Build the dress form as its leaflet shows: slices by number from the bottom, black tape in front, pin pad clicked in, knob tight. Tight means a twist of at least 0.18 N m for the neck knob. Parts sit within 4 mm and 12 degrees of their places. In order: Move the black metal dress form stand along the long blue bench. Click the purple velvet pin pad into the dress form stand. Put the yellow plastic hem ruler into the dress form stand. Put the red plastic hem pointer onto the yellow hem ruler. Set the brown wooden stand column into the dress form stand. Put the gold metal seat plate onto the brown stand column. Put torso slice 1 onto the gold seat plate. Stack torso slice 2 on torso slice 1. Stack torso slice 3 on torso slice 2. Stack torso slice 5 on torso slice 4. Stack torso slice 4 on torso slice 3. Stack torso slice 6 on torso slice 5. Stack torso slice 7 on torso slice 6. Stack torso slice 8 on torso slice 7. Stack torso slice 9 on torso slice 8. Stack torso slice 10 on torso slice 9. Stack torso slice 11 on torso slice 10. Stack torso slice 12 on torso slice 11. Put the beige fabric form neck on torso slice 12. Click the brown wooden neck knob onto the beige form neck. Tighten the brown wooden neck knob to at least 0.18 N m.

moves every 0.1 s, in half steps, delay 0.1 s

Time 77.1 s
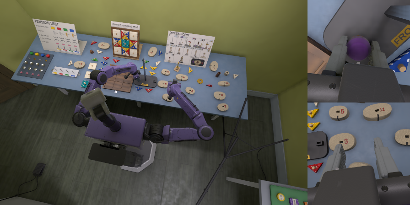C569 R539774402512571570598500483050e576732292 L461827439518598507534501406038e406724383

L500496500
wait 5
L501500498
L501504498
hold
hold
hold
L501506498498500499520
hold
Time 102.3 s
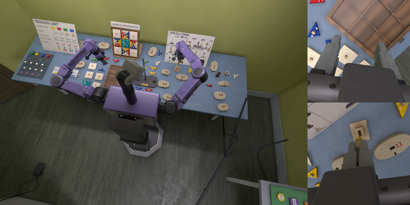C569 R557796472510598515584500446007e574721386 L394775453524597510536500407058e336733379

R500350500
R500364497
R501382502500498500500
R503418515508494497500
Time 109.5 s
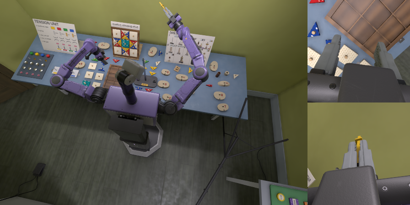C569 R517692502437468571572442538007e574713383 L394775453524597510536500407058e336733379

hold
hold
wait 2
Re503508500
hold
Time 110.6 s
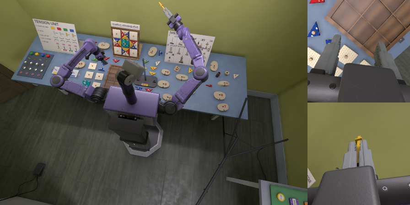C569 R516692502436467569571441538007e574715383 L394775453524597510536500407058e336734379

R532542465478498496500
R551566444465496495500
R562580432455494495500
R568590426449494494500
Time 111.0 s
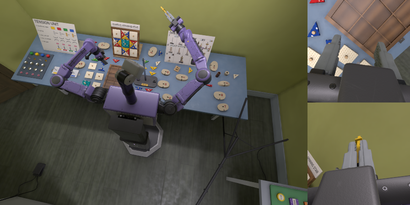C569 R521698497435476572570444545007e578713378 L394775453524597509536500407058e336734379

R568594423447494493500
R568596423445494495500
R570596422445494495500
R571598421445492495500
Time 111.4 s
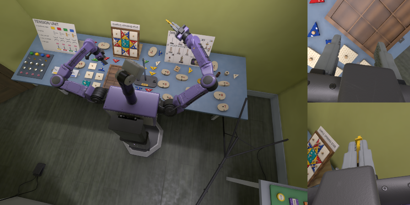C569 R532712486432497573567457560007e583708364 L394775453524597509536500407058e336734379

R573598420445492495500
R575598418445492492500e492462447
R572598418445494492500e488462455
R561600416446492489500
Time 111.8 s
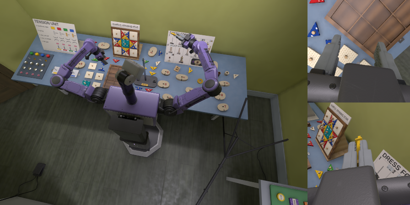C569 R543727474430519568563473573007e584703354 L394774453524597510536500407058e336734379

R548604415446492486500
R526606416449490479500
R504610419453488474500
R479608424457486469500
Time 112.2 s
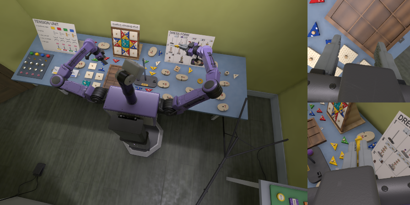C569 R550743461430542557559489580007e582698349 L394775453524597510536500407058e336733379

R456608431463484465500e447450518
R435604438467482460500e436444527
R421602443473480458500e427444539
R410600448475478457500
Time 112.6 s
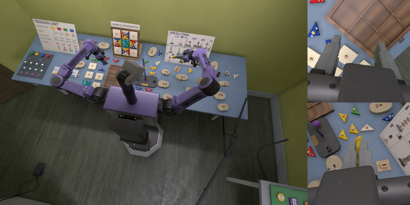C569 R545757452434561544552495585007e576691350 L394775453524597510536500407058e336734379

R407600450476478456500
R405598452479478456500
R405598452479478456500
R405596452479478456500
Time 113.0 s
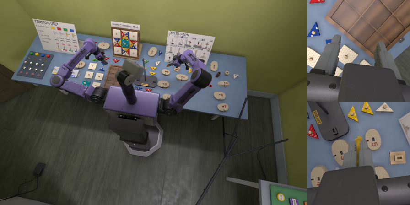C569 R529774443448582526539495592007e563683358 L394775453524597510536500407058e336733379

R405596452479478456500
R405594452479478456500
R405592454480478458500
R410586463485482464500
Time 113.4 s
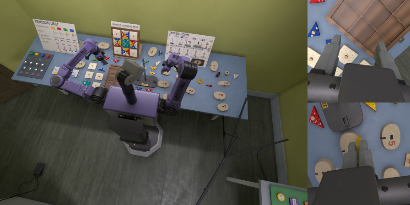C569 R515789436467594512527498596007e545679368 L394775453524597510536500407058e336733379

R417578472488486472500
R428568487493490483500e407528548
R436558499
R456540504
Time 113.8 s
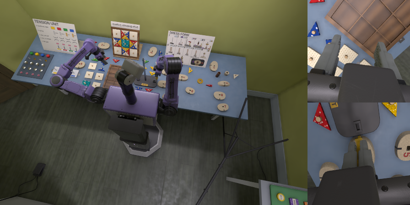C569 R502801432481598503520500598007e526681377 L394775453524597510536500407058e336733379

hold
R490508502500500500500
R497502500
hold
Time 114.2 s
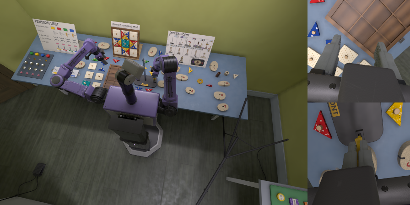C569 R498805432482598503519501598007e520684380 L394775453524597510536500407058e336733379

hold
R500510500500502500500
R498522501502504499500
R497530500
R497530500
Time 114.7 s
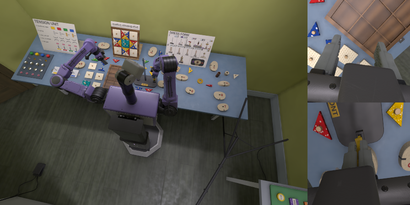C569 R498806432482598503520500598007e520685381 L394775453524597510536500407058e336733379

R499522498
hold
hold
hold
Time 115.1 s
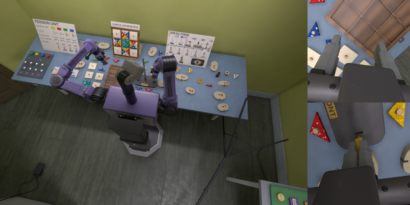C569 R498810432483598504521500598007e519687383 L394775453524597510536500407058e336733379

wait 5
R497500500
hold
hold
R499510498
R499518498
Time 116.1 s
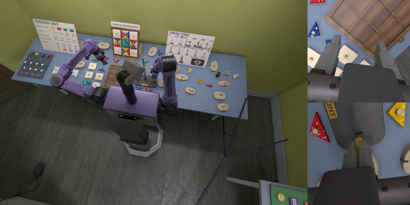C569 R498810432483598504521500598007e519687383 L394775453524597510536500407058e336733379

R499520498
hold
hold
hold
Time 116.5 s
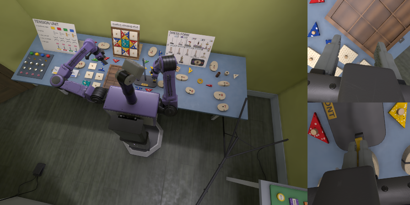C569 R498812432483598504521499598007e519688384 L394775453524597510536500407058e336733379

hold
R499502498500500500528
hold
hold
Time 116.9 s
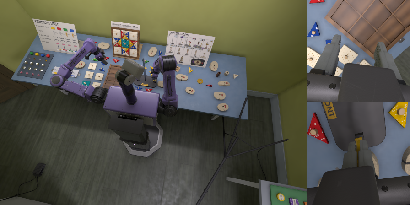C569 R498812432483598504521499598007e519688385 L394775453524597510536500407058e336733379

hold
R500496500
R503478500
R503454500
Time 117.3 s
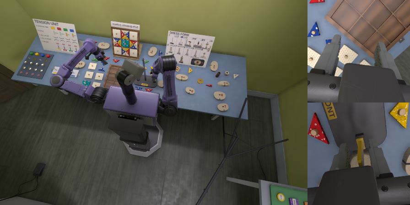C569 R497812432483598504521500598035e519688385 L394775453524597510536500407058e336733379

R504428499
R504414499
R506414498
R506424498
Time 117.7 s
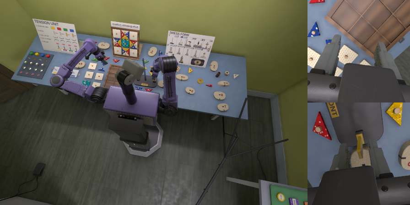C569 R498804432483598504521499598035e520684379 L394775453524597510536500407058e336733379

R504448499498500501500
hold
hold
hold
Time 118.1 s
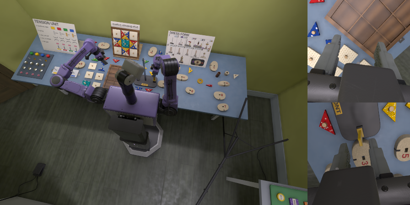C569 R498794432482598504521500598035e521679373 L394775453524597510536500407058e336733379

hold
hold
hold
Re524502503
Re557506509
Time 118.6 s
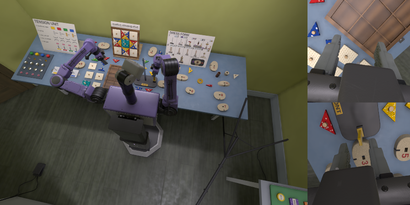C569 R499794432482598504521500598035e521679373 L394775453524597510536500407058e336733379

Re588512514
Re602518517
R502500499e606526519
Re609536519
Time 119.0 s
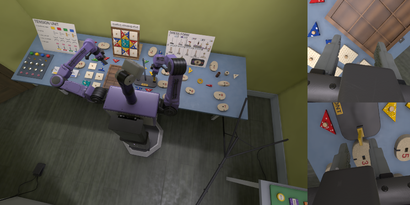C569 R498794432482598504521500598035e531681375 L394775453524597510536500407058e336734379

Re609544519
Re610556521
Re610566521
R501500502e607580520
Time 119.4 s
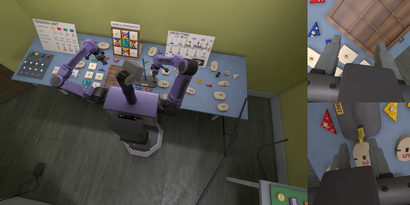C569 R498794431482598503521500598035e547687378 L394775453524597510536500407058e336734379

Re604592520
Re599604519
Re590612517
Re580620517
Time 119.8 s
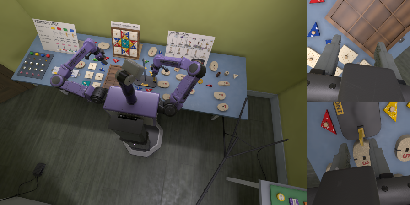C569 R498794431482598503521500598035e564699381 L394775453524597510536500407058e336734379

Re569626515
Re557626512
R502500503e544630511
Re532616507
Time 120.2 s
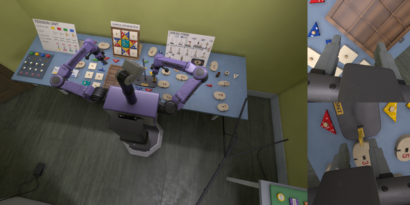C569 R498794431482598504521500598035e575718384 L394774453524597510536500407058e336733379

hold
hold
hold
hold
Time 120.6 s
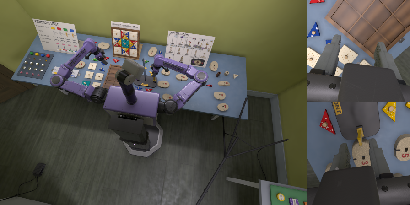C569 R499794432482598504521500598035e579732385 L394775453524597510536500407058e336733379

hold
hold
R532506497500500500510
R566510493500500497500e538514456
R605518490e556520429
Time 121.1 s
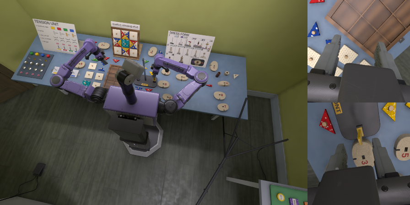C569 R500794432482598504521500598045e579732385 L394775453524597510536500407058e336733379

R627522487499498496500e561524416
R642524486e558524408
R646526486498498494500e554520403
R646526486e547524404
